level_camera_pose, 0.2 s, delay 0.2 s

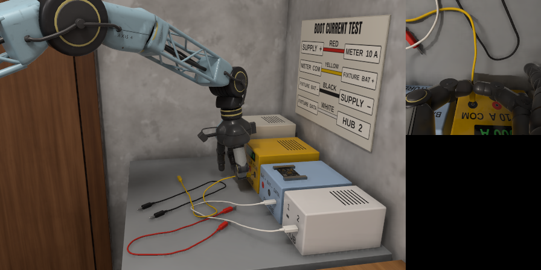R 103 408 963, 13 99 2, -17 0 99, 0, tips 0 -13 159, 30 94 176, 0 9 160, -30 94 177. Camera 1261, 0 28 96, 100 0 0
R526602491513599502483500599000t500500500i500500500m500500500r500500500

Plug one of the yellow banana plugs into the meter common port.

R527602491513599502481500598000t500507495i500502500m500489494r500501499
